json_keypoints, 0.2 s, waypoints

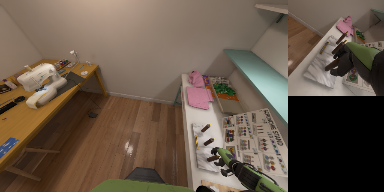R 282 -432 867, -1 0 -100, 99 -16 -1, 39, tips 15 20 124, 24 73 125, 6 74 125, -10 40 66. Base. Head 5 48. Camera 128 6 1582, 67 6 -74, 9 -100 0
{"arm": {"points": [282.6, -432.3, 986.6, 252.5, -427.7, 866.9, 310.7, -437.1, 866.4], "thumb": [15.1, 19.7, 124.3], "index": [24.3, 73.4, 125.4], "middle": [6.3, 73.7, 125.0], "ring": [-9.9, 40.1, 66.0]}, "base": [0.0, 0.0, 0.000], "head": [0.086, 0.837]}

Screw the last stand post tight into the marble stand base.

{"arm": {"points": [281.5, -432.7, 986.7, 252.1, -432.4, 866.7, 311.2, -433.0, 866.8], "thumb": [15.2, 19.6, 124.3], "index": [24.2, 73.5, 125.4], "middle": [6.3, 73.8, 124.9], "ring": [-9.9, 40.0, 65.3]}, "base": [-0.4, 0.0, 0.000], "head": [0.087, 0.840]}
